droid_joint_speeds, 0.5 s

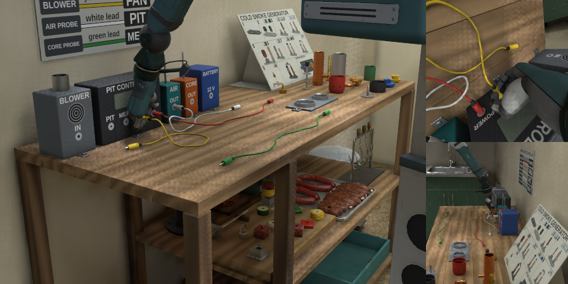R joints -23 76 69 14 -101, 669 218 838, 59 -39 -71, -24 75 -62, 3, tips 18 34 105, 19 59 108, 7 46 63. Torso joints 803. Base. Camera -511 832 1192, 78 -55 -30, -58 -81 -2

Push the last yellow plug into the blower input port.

[-0.07, -0.31, 0.46, -0.16, 0.08, 0.84, -0.002, -0.014, -0.001, -0.003, 0.014, 0.000, 0.000, -0.003, 0.020, 0.000, 0.000, 0.000, 0.000]
